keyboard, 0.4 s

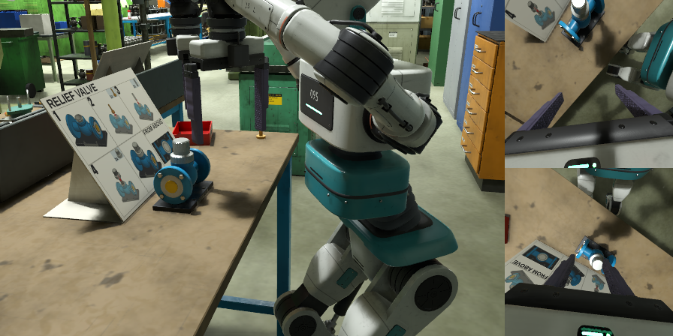R -146 254 1094, 1 100 0, 19 0 -98, 68. L -45 245 867, 0 100 0, 82 0 58, 128. Base. Camera 463, -1 35 94, 100 2 0

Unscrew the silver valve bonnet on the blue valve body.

R> a15 f20 s28 e44
